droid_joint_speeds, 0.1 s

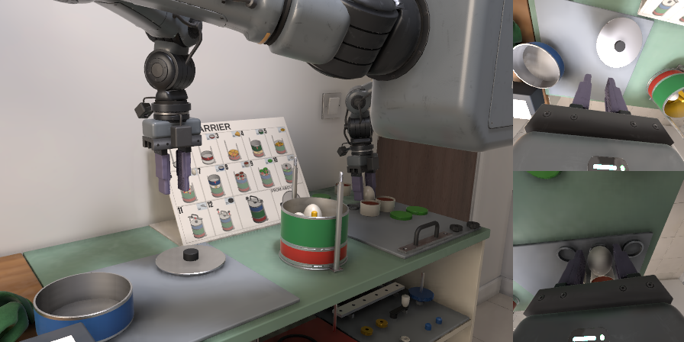R joints 94 45 -125 84 -66 12 -57, 482 -364 36, -15 -1 -99, 9 -100 0, 52. L joints 122 65 -124 129 -78 7 -30, 369 324 195, 0 0 -100, -1 -100 0, 28. Torso joints 478. Base. Camera -370 693 414, 78 -59 -23, -60 -80 1

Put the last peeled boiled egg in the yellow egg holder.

[0.00, 0.00, 0.00, 0.00, 0.00, 0.00, 0.00, 0.48, 0.00, 0.00, 0.00, 0.00, 0.00, 0.00, 0.00, 0.70, 0.000, 0.000, 0.000, 0.00]
